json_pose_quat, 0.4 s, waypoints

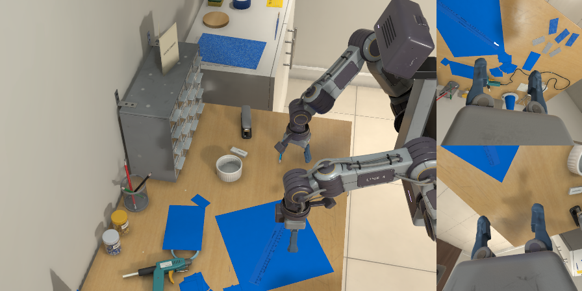R 384 -124 181, -1 -2 -100, 90 -44 0, 72. L 426 268 306, 0 0 -100, 0 100 0, 72. Base. Camera 554 1058 1400, 4 -71 -71, -100 -4 -2
{"right": {"position": [0.384, -0.124, 0.181], "rotation": [0.007, 0.847, 0.531, -0.008], "gripper": 0.072}, "left": {"position": [0.426, 0.268, 0.306], "rotation": [0.000, 0.000, 1.000, -0.001], "gripper": 0.072}, "base": [0.000, 0.000, 0.000]}

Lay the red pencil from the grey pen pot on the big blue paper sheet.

{"right": {"position": [0.384, -0.128, 0.186], "rotation": [0.007, 0.847, 0.531, -0.011]}, "left": {"rotation": [0.000, 0.000, 1.000, 0.000]}}
